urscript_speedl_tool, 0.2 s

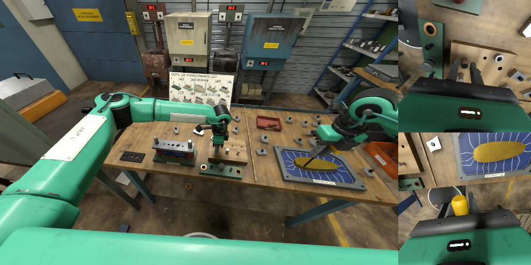R 428 399 279, 0 100 0, 100 0 -7, 19. L 90 543 417, 2 100 -1, 14 0 99, 28. Base. Head 3 46. Camera 616, 0 72 70, 100 0 0

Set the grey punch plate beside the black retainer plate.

speedl(in_tool([0.000, 0.000, 0.000, 0.00, 0.00, 0.00]), a=5) # right
rq_move(229) # right
speedl(in_tool([-0.001, -0.002, -0.012, 0.01, 0.00, 0.02]), a=5) # left
rq_move(191) # left
set_base([0.000, 0.000, 0.00])
set_head([0.00, 0.00])
